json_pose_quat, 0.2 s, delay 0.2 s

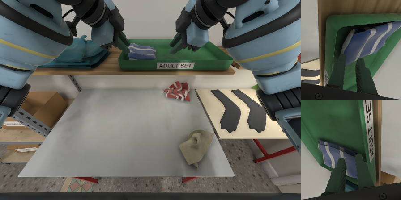R 583 -81 1180, 57 35 -74, -79 0 -61, 18. L 586 88 1183, 58 -33 -75, 79 0 61, 18. Base. Head 0 46. Camera 198 1 1306, 70 0 -72, 0 -100 0
{"right": {"position": [0.583, -0.081, 1.180], "rotation": [0.343, -0.700, 0.618, -0.108], "gripper": 0.018}, "left": {"position": [0.586, 0.088, 1.183], "rotation": [0.338, 0.697, 0.622, 0.114], "gripper": 0.018}, "base": [0.000, 0.000, 0.000], "head": [0.002, 0.799]}

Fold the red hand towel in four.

{"right": {"position": [0.583, -0.082, 1.180], "rotation": [0.343, -0.700, 0.618, -0.107]}, "left": {"position": [0.585, 0.087, 1.183]}, "base": [-0.022, -0.054, -0.003], "head": [0.002, 0.800]}
